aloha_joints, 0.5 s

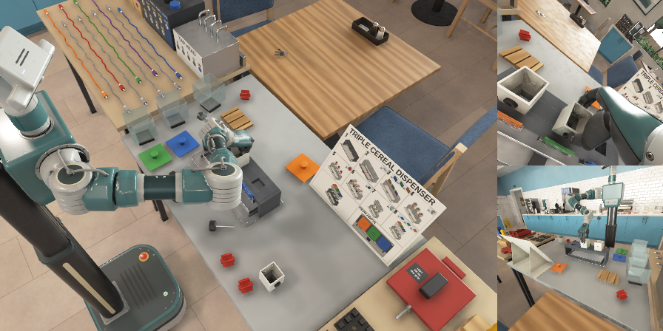R joints 83 33 -112 97 39 -57 88, 589 -59 171, 0 0 -100, 100 1 0, 52, tips 15 13 124, 24 80 125, 7 80 125, -10 43 56, -22 42 51. Torso joints 794. Base. Camera 105 -797 1320, 34 47 -82, 81 -58 0
[1.454, 0.572, -1.951, 1.700, 0.678, -1.003, 1.532, 0.54, 0.015, 0.013, 0.124, 0.024, 0.080, 0.125, 0.007, 0.080, 0.125, -0.010, 0.043, 0.056, -0.022, 0.042, 0.051, 0.794, 0.000, 0.000, 0.000]

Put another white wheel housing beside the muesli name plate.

[1.451, 0.571, -1.951, 1.699, 0.674, -1.002, 1.534, 0.64, 0.015, 0.007, 0.125, 0.024, 0.087, 0.126, 0.007, 0.085, 0.126, -0.011, 0.043, 0.056, -0.021, 0.041, 0.051, 0.794, 0.000, 0.000, 0.000]
